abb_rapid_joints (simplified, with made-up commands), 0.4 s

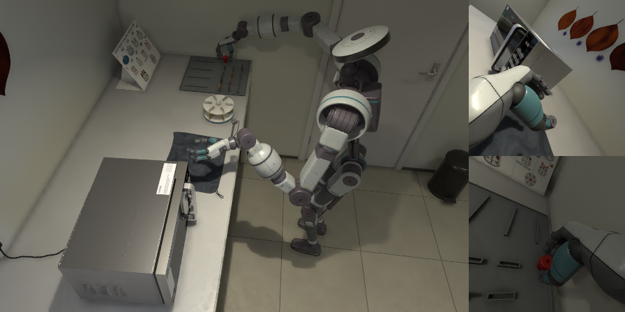R joints 110 50 -114 61 90 -39 21, 907 -515 51, 0 0 -100, 100 -9 0, 52, tips 21 22 153, 34 94 155, 9 94 155. L joints 22 12 16 131 -19 -69 101, 648 481 191, 97 0 -26, 0 -100 0, 56, tips 21 -20 153, 34 -96 154, 9 -96 154. Torso joints 538. Base. Camera 40 1543 1439, 24 -64 -73, -93 -37 2
T_ROB_R: MoveAbsJ [109.7,50.1,-114.1,61.4,90.2,-39.2,21.1], v10, fine, tool0;
T_ROB_R: g_MoveTo 51.6;
T_ROB_R: Set_thumb [21.0,22.1,153.3];
T_ROB_R: Set_index [33.6,94.3,154.6];
T_ROB_R: Set_middle [9.2,94.0,154.7];
T_ROB_L: MoveAbsJ [21.7,12.2,16.3,131.1,-18.6,-68.9,101.4], v10, fine, tool0;
T_ROB_L: g_MoveTo 56.0;
T_ROB_L: Set_thumb [21.4,-19.7,153.0];
T_ROB_L: Set_index [33.7,-96.3,154.4];
T_ROB_L: Set_middle [9.2,-95.9,154.4];
Set_torso [538.1];
Set_base [0.0,0.0,0.0];

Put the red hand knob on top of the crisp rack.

T_ROB_R: MoveAbsJ [109.6,50.1,-114.1,61.4,90.1,-39.1,21.2], v10, fine, tool0;
T_ROB_R: g_MoveTo 43.4;
T_ROB_R: Set_thumb [21.0,28.1,153.3];
T_ROB_R: Set_index [33.6,89.4,154.6];
T_ROB_R: Set_middle [9.2,89.0,154.7];
T_ROB_L: g_MoveTo 56.1;
T_ROB_L: Set_thumb [21.6,-20.3,153.3];
T_ROB_L: Set_index [33.6,-96.6,154.4];
T_ROB_L: Set_middle [9.3,-96.1,154.5];
Set_base [0.0,-0.1,0.0];
